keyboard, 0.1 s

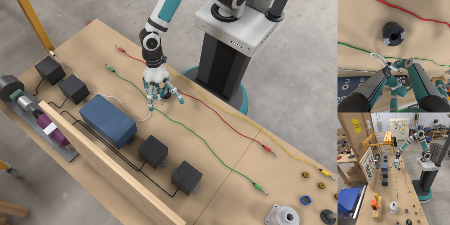R -28 939 588, 12 92 -37, 27 -39 -88, 139, tips 0 28 100, 10 -2 143, 69 95 129, -51 70 143, -14 -3 146. Base. Camera 1008, 1 88 48, 100 -1 0

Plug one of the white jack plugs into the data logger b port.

> a6 f1 e4
